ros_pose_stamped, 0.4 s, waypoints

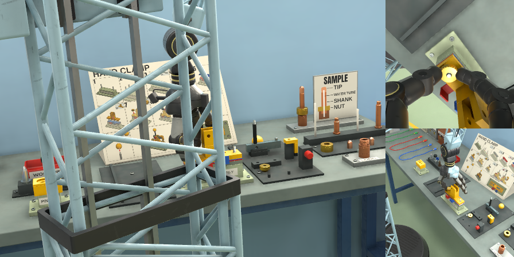R 284 -367 94, 0 -1 -100, 43 -90 0, 18, tips 0 -23 174, 30 100 174, 0 18 177, -30 107 171. Camera -952 478 585, 79 -55 -28, -59 -81 -7
pose: {position: {x: 0.2844, y: -0.3668, z: 0.0939}, orientation: {x: 0.975, y: 0.223, z: -0.001, w: 0.002}}
gripper: {position: 0.0184}
thumb: {thumb_x: 0.0000, thumb_y: -0.0233, thumb_z: 0.1743}
index: {index_x: 0.0303, index_y: 0.1003, index_z: 0.1738}
middle: {middle_x: 0.0000, middle_y: 0.0184, middle_z: 0.1774}
ring: {ring_x: -0.0303, ring_y: 0.1066, ring_z: 0.1709}

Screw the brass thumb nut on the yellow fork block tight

pose: {position: {x: 0.2836, y: -0.3653, z: 0.0942}, orientation: {x: 0.983, y: 0.185, z: -0.001, w: -0.001}}
gripper: {position: 0.0051}
thumb: {thumb_x: 0.0000, thumb_y: -0.0049, thumb_z: 0.1672}
index: {index_x: 0.0303, index_y: 0.0941, index_z: 0.1762}
middle: {middle_x: 0.0000, middle_y: -0.0133, middle_z: 0.1617}
ring: {ring_x: -0.0303, ring_y: 0.0975, ring_z: 0.1751}
